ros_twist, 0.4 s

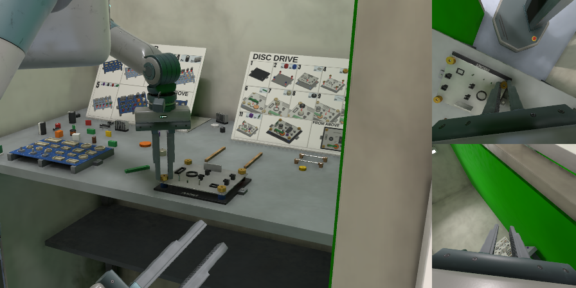R 220 -215 169, 81 36 46, 59 -43 -69, 30. L 300 357 41, 0 0 -100, -98 18 0, 19. Base. Camera 23 -802 512, 32 89 -31, 94 -33 1

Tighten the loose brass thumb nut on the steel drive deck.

right_twist: {linear: {x: 0.000, y: 0.000, z: 0.000}, angular: {x: 0.00, y: 0.00, z: 0.00}}
right_gripper: {position: 0.030}
left_twist: {linear: {x: 0.002, y: -0.001, z: 0.000}, angular: {x: 0.00, y: 0.00, z: -1.99}}
left_gripper: {position: 0.000}
cmd_vel: {linear: {x: 0.000, y: 0.000}, angular: {z: 0.000}}
